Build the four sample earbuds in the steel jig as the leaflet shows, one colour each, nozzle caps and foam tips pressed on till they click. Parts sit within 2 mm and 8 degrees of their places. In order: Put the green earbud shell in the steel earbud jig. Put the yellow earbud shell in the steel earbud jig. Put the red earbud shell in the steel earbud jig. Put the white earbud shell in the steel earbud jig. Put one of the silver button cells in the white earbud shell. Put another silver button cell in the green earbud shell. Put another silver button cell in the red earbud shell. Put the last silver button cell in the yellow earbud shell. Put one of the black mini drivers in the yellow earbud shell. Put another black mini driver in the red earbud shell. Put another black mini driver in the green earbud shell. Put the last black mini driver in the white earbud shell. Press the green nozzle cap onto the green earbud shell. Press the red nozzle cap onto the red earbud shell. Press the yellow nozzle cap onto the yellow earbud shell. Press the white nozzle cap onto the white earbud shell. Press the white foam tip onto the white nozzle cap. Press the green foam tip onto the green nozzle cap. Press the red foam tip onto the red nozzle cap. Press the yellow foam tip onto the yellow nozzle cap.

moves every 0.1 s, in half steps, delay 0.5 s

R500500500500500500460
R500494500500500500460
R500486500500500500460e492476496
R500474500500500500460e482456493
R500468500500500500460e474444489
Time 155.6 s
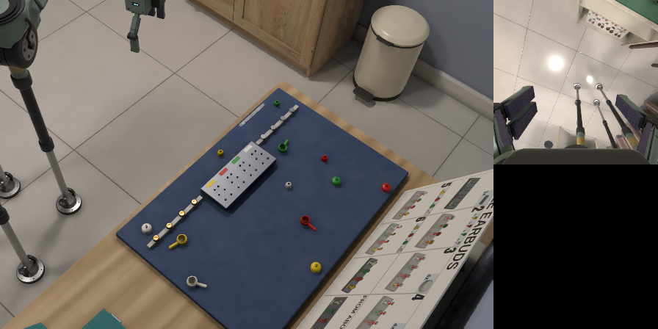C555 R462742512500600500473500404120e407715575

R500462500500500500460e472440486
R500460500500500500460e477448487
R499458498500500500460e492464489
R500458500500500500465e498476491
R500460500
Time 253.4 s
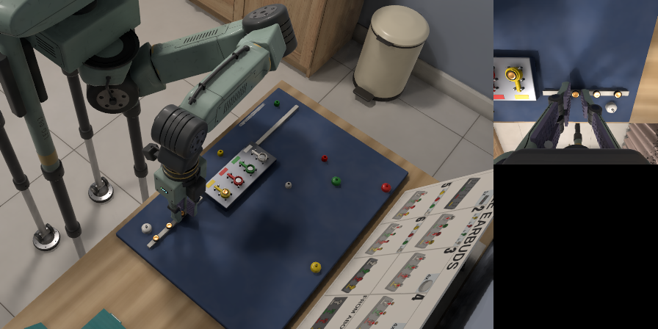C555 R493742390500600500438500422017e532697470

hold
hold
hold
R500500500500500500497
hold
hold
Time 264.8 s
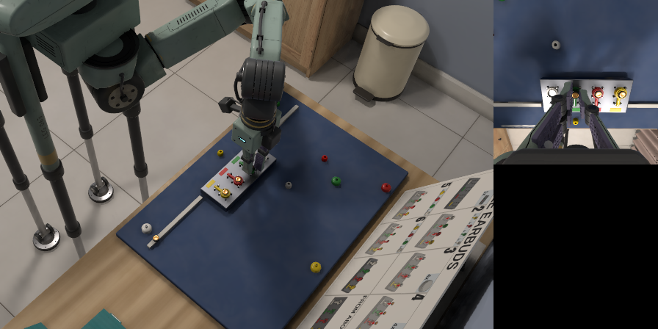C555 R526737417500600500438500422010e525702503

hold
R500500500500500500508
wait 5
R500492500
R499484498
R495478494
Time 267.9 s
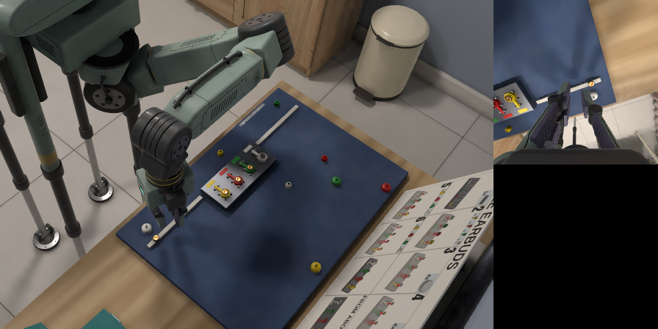C555 R486734380500600500412500452018e530692458

hold
hold
hold
R500502500
R500506500
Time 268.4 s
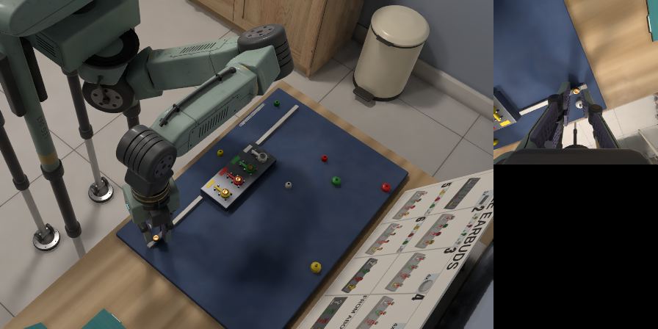C555 R482738376500600500410500456018e529694451

R500508500
R498510501e505516491
R498510501e509524488
R500510500e509526488
R500508500e505516491
R497506500e502508493
Re500500497
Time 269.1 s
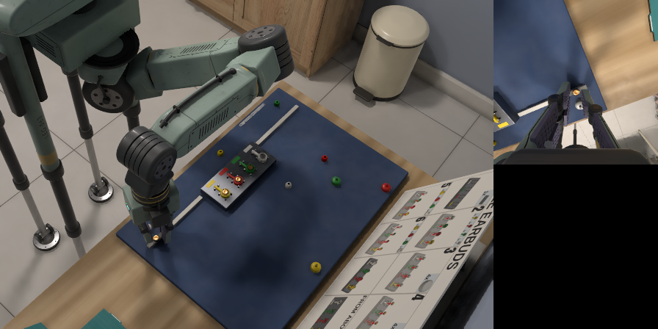C555 R482740376500600500410500456018e530694451

R500502500
hold
hold
R500500500500500500491
hold
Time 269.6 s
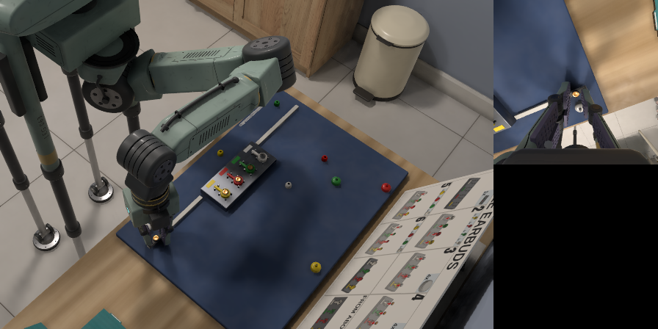C555 R481742376500600500410500456018e532699449

hold
hold
hold
R500500500500500500497
hold
hold
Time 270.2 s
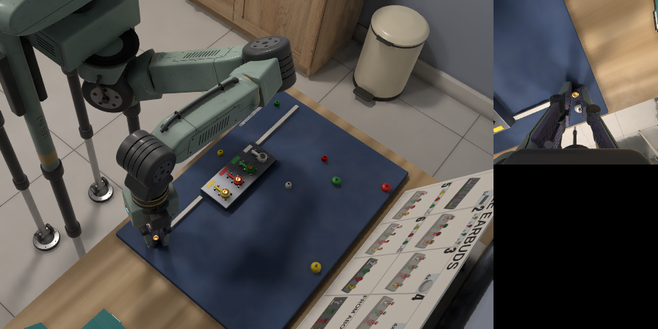C555 R481742376500600500410500456011e532699449

R502490499
R503480500
R504472505
R506472508
R515474513502498499500
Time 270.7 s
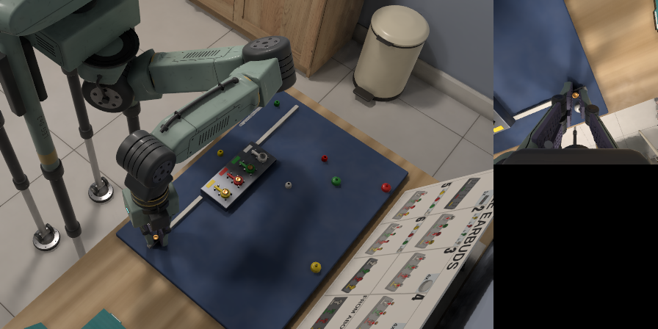C555 R481742376500600500410500456010e532699449

R522478518502494499500
R532480528500490500500
R541482536501488502500
R550486548501486502500e505504565
R555492551500484500500e505506572
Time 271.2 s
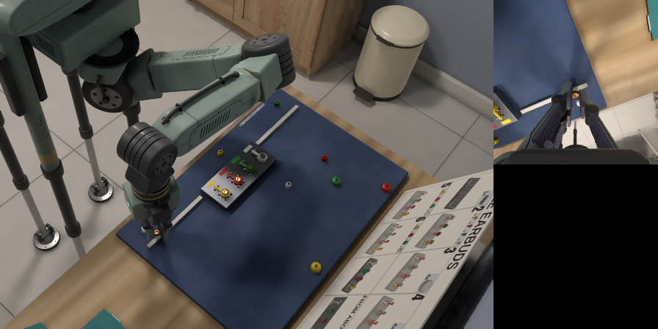C555 R482737377500600500410500456010e531697450

R561494556500484500500e505512575
R567494560500484500500
R566498562502484499500e497516578
R568500561502484499500e482494590
R566502562502486499500e476492587
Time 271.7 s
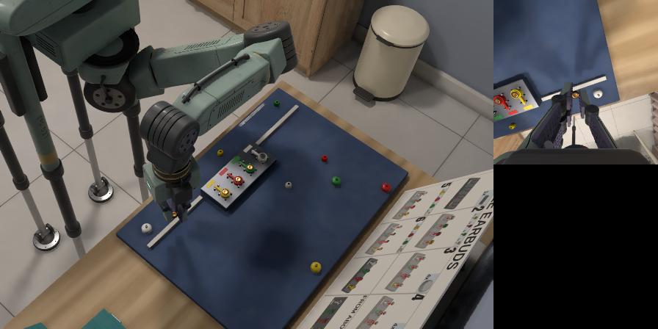C555 R491732385500600500415500448010e532698461

R566500562502486499500e480502579
R564502559500486500500e474494574
R564504556500484500500e468490570
R557506554502486499500e474500558
R550506548502488499500e485512542
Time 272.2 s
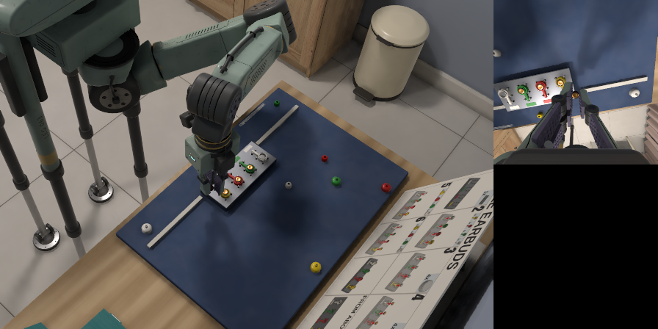C555 R508731401500600500423500436010e532700482

R545510541502488499500e490514536
R539510533500490500500e491512530
R528512524500494500500e489504521
R518512516e486496518
R509508508
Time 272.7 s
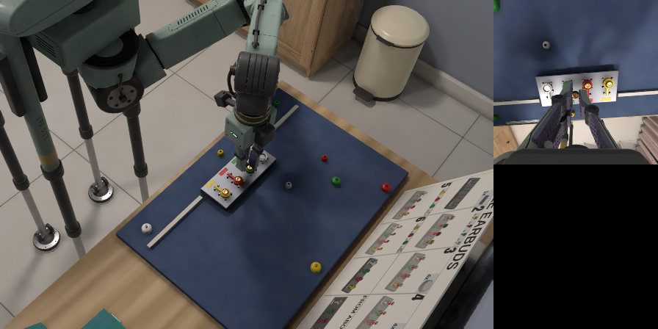C555 R524732416500600500432500427010e525700501

hold
hold
hold
R497500500
R496504501
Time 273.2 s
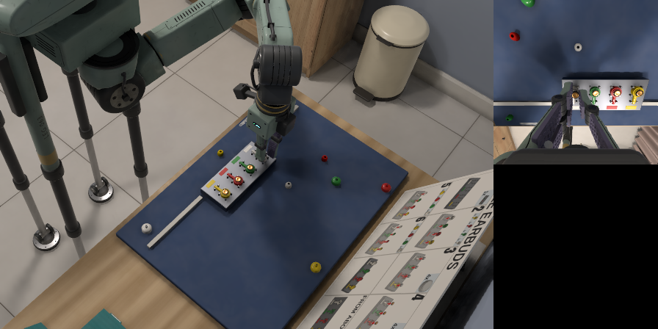C555 R533735424500600500437500422010e522702509

R497506502
R497508502
R498506501
R500506500
R500504500
hold
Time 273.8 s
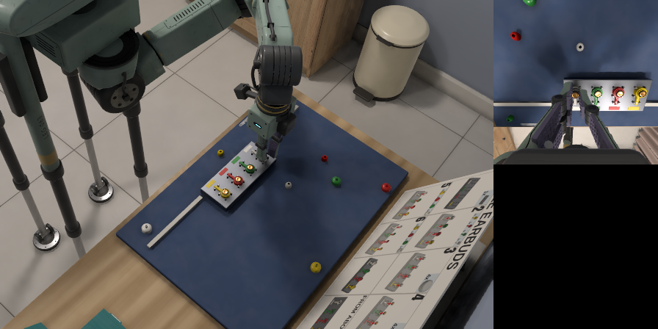C555 R533735424500600500437500422010e522702509

hold
R500500500500500500507
hold
hold
hold
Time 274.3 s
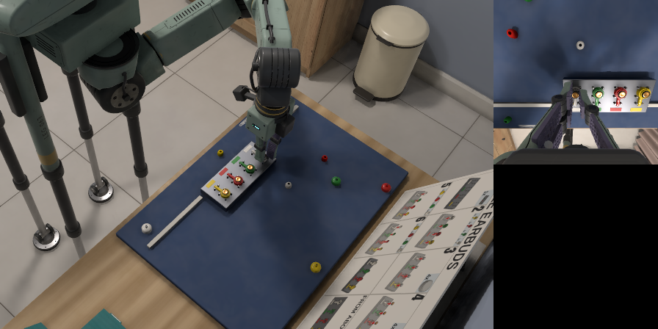C555 R533737425500600500437500422010e522703510

hold
hold
hold
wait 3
R500488500
R504476499
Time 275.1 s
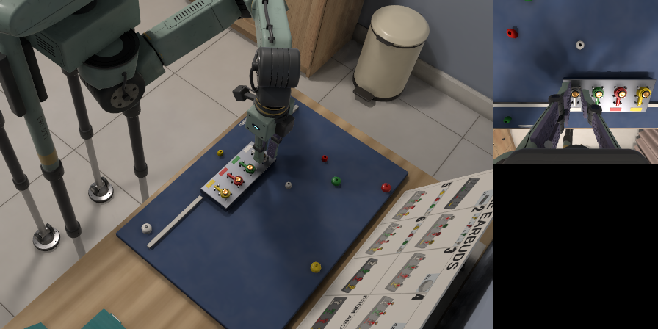C555 R532737425500600500437500422017e522703510

R516470498
R529474492500500500510
R550480486e507488477
R568488483
R582496482
R590502478
R592508479e521504458
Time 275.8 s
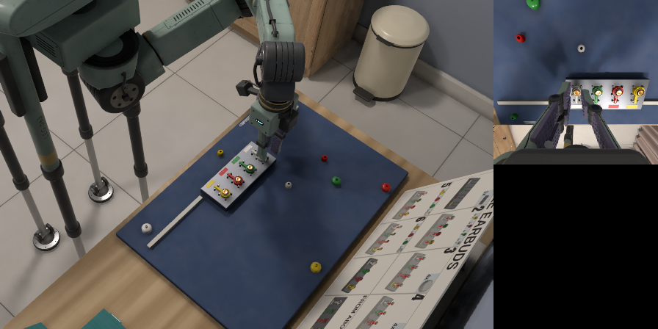C555 R535732424500600500437500422017e522702509

R588514480e519504460
R581520483e517508464
R569526484
R549528488
R531530491
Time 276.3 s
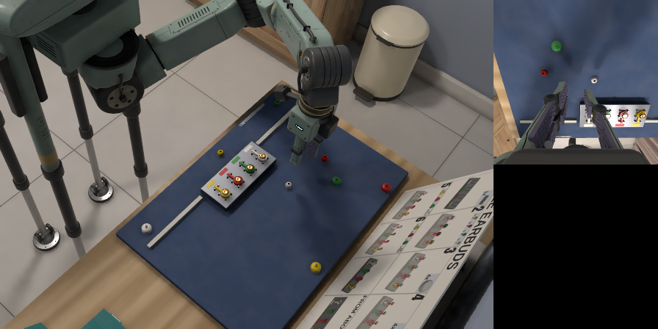C555 R554730420499600500437500422027e526701500

R515520496
hold
hold
R500500500
hold
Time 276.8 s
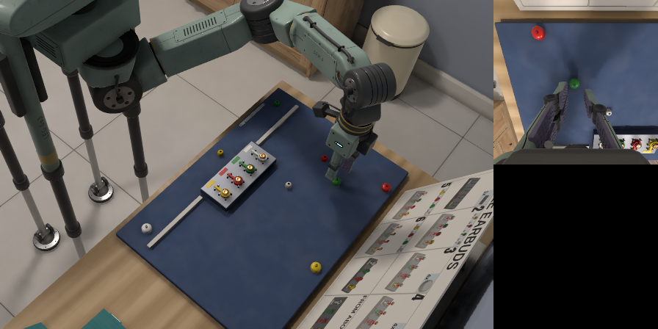C555 R571736416499600500437500422027e531704491

R500502500
R500504500
R500508500
R502510499500498500500
R500510497
R499510498
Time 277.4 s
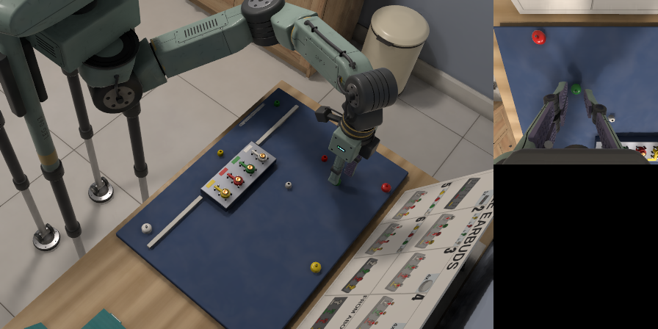C555 R572738415500600500437500422027e532705491

R499510498
R500512500
R500512500
R500510500
R500508500
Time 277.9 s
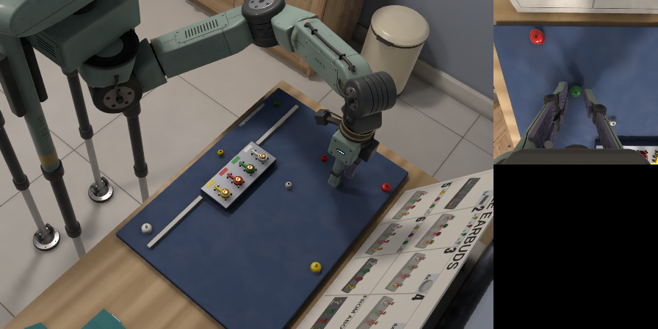C555 R572740415500600500438500422027e532706491

R500506500
R501504502
hold
hold
hold
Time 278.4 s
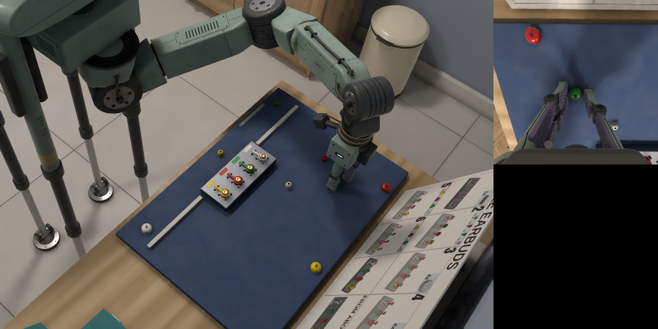C555 R572743415500600500438500422027e532708491

R500500500500500500484
hold
hold
hold
hold
hold
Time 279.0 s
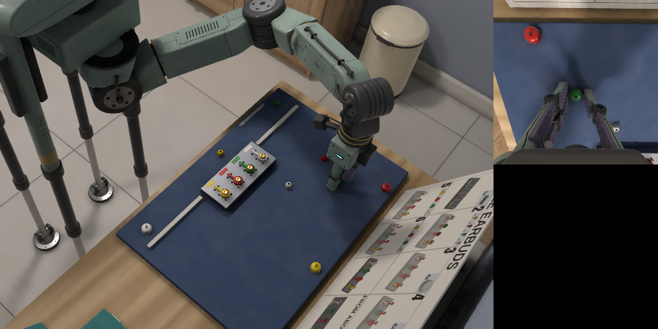C555 R572743415500600500438500422027e532709492

R500500500500500500492
hold
hold
hold
hold
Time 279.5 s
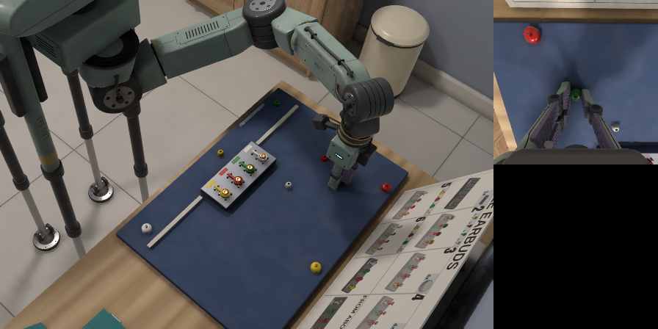C555 R572743415500600500438500422018e532709492

R500486500
R498472501e495480496
R494462499e494474495
R487462500
R477464500
R463468501
R447474503
R434480503e486484524
R424488503e484486525
R420492504e485488527
